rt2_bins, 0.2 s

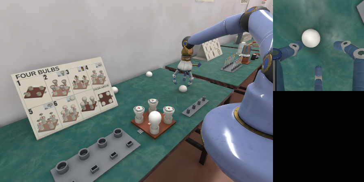R 252 -527 75, 0 2 -100, 25 97 2, 74, tips 0 -45 147, 39 22 146, -39 22 147. Base. Camera 348 415 491, 20 -86 -47, -98 -22 -2

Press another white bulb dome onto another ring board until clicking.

0 123 112 119 128 128 128 122 128 128 128 128 128 128 128 128 128 128 128 128
